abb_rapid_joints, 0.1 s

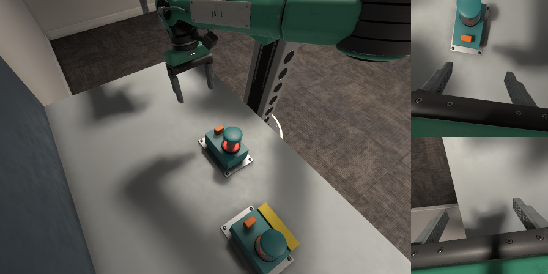R joints 97 38 -77 123 -76 101 -94, 439 -123 260, 0 0 -100, 0 100 0, 110. L joints 114 38 -110 117 98 -95 -19, 501 205 205, 2 31 -95, 100 -6 0, 89. Torso joints 642. Camera 751 578 621, -35 -46 -82, -80 60 1
T_ROB_R: MoveAbsJ [96.8,38.3,-77.4,122.9,-76.3,101.1,-93.5], vmax, fine, tool0;
T_ROB_R: g_MoveTo 110.0;
T_ROB_L: MoveAbsJ [113.9,38.1,-110.0,116.6,98.4,-94.9,-19.2], vmax, fine, tool0;
T_ROB_L: g_MoveTo 88.6;
Set_torso [642.1];

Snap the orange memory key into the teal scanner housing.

Stop;
